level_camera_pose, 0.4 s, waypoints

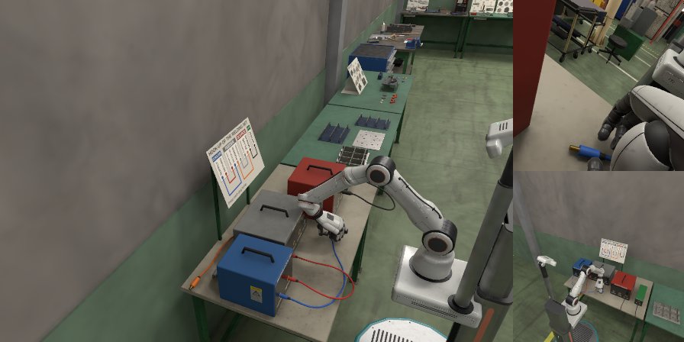R 356 1304 1459, 5 99 13, 98 -2 -22, 16, tips 24 40 154, 25 93 157, 9 62 105, -14 57 94, -30 56 85. Base. Camera 1318, -1 52 85, 100 3 0
R589826615505599513598498478016t500500500i500500500m500500500r500500500l500500500 B500500500

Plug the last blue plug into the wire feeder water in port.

R589832615505599513598498478016m500500499r500501499
